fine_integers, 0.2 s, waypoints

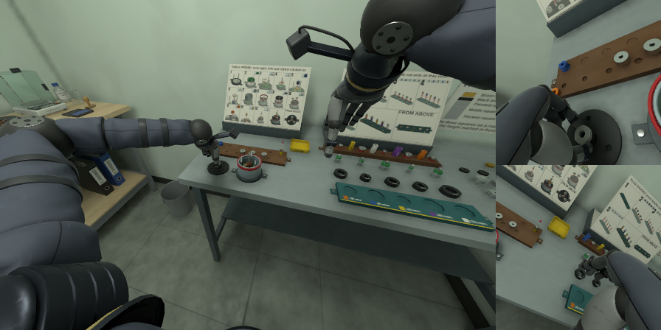R 495 7 270, 0 0 -100, 100 5 0, 96, tips 15 -12 123, 21 106 124, 4 106 125, -13 107 122, -28 104 102. L 568 378 30, 2 -5 -100, -86 -51 0, 10, tips 15 -29 124, 15 -64 126, 7 -44 63, -10 -42 56, -22 -41 51. Camera 128 36 449, 71 33 -62, 42 -91 0
49463,669,26977,21675,22703,-12,9600,1494,-1204,12306,2111,10565,12424,394,10632,12532,-1255,10668,12163,-2816,10435,10223,56833,37797,2954,27077,-15336,668,972,1498,-2921,12423,1501,-6382,12579,673,-4405,6307,-1023,-4189,5603,-2155,-4085,5106

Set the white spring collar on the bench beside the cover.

49474,678,26982,21676,22701,-12,9600,1492,-1200,12307,2112,10562,12425,393,10631,12533,-1256,10666,12164,-2816,10434,10224,56804,37806,2462,27083,-15332,682,0,1507,-3822,12184,1608,-5467,12346,664,-4406,6349,-1045,-4212,5566,-2089,-4037,5157
